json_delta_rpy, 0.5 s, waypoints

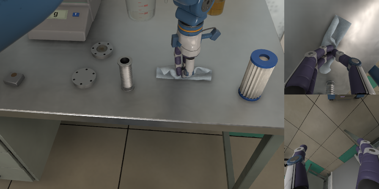R 659 -225 92, 0 0 -100, 0 100 0, 126, tips 0 -75 146, 12 74 147, -12 74 147. L 665 323 22, 0 2 -100, -48 -88 -2, 0, tips 0 8 146, 12 -4 147, -12 -3 147. Camera 252 -32 565, 38 52 -77, 78 -63 -4

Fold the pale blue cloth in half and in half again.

{"right": {"position": {"x": 0.1, "y": -0.2, "z": -0.2}, "rotation": {"roll": 0.0, "pitch": -0.1, "yaw": 0.0}}, "left": {"position": {"x": 2.2, "y": -0.4, "z": 9.9}, "rotation": {"roll": 0.1, "pitch": -0.6, "yaw": -2.9}, "thumb": {"thumb_x": 0.0, "thumb_y": -6.7, "thumb_z": -2.6}, "index": {"index_x": 0.0, "index_y": 5.4, "index_z": -2.4}, "middle": {"middle_x": 0.0, "middle_y": 5.3, "middle_z": -2.5}}}
